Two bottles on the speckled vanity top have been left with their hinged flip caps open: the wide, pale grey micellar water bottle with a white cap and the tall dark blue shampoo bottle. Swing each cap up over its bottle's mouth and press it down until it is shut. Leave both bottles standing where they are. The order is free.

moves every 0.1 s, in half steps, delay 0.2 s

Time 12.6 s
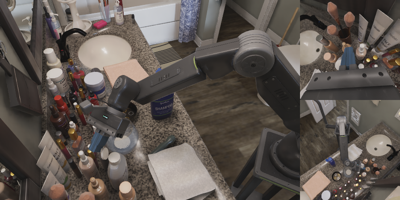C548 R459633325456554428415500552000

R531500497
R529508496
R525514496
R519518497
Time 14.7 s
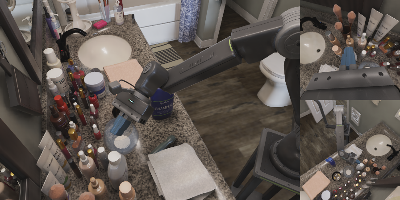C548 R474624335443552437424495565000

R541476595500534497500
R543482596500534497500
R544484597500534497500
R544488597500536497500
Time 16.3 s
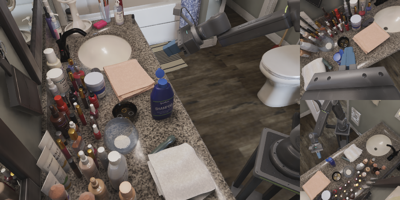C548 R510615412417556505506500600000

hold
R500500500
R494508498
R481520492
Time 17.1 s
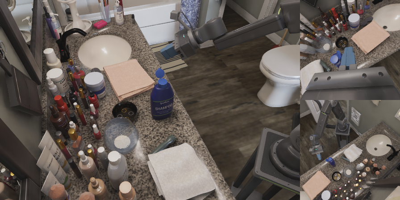C548 R507620412417556506507500600000

R478528487
R481522485
R490514483
R500502483
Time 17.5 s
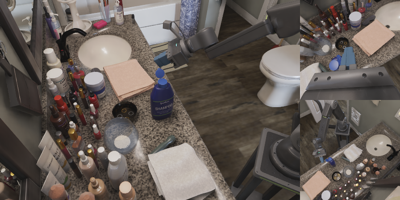C548 R501627409417556507509500600000

R504488481
R508482479
R510484475
R510488472
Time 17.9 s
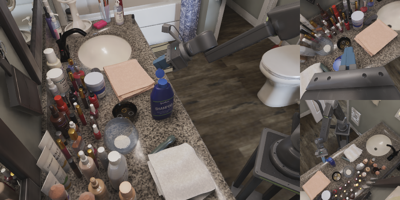C548 R501626406418556507509500600000

R510492472
R511500471
R510508472
R510514475
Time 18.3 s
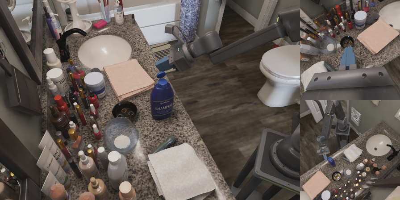C548 R504624399417556507509500600000

R507516480
R505518486
R503518492
R501518496
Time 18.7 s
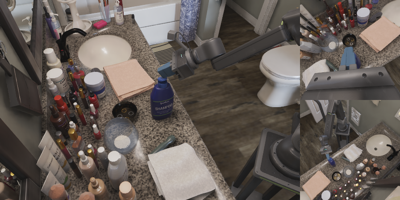C548 R505627395417556507509500600000

R500518497
R501522498
R503522500500502497500
R503524500
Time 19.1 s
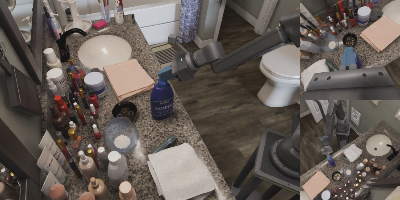C548 R505629395417555507509500600000

hold
hold
R501504498499500494540
R504482498499500494540
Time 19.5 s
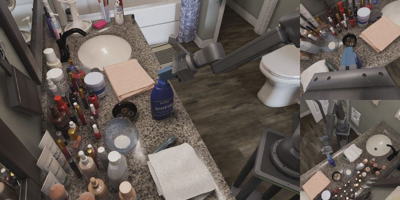C548 R505629395416554508509500600000

R507460497500500497540
R512446496500500500540
R527444492500500500540
R540444489500500500540
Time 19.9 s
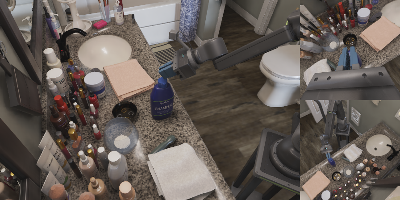C548 R506624394418556508509500600011

R550450484500500500540
R554456482500500500540
R557462481498500499540
R560466481498500499540
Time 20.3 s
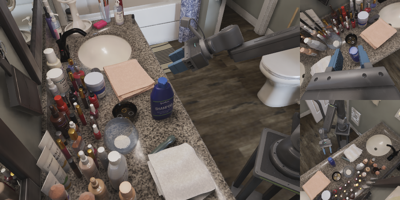C548 R517612391418556508509500600051

R561470479500500500533
R560472481
R550478484
R535484488
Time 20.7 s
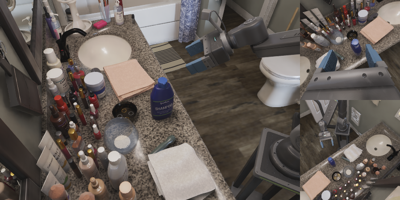C548 R529605386418556508510500600087

R519492494
hold
hold
hold
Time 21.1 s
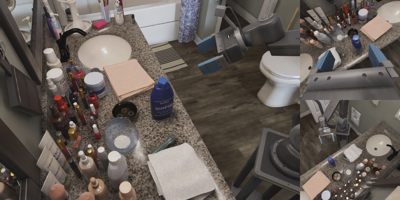C548 R534603385418556508510500600093

hold
hold
hold
hold
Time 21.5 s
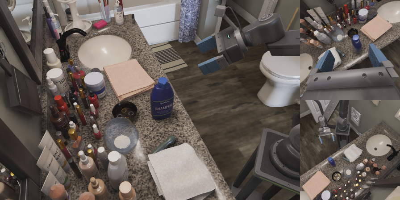C548 R534603385418556508509500600093

hold
hold
hold
hold
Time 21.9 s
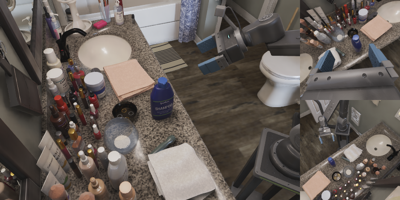C548 R534603385418556508509500600093

done
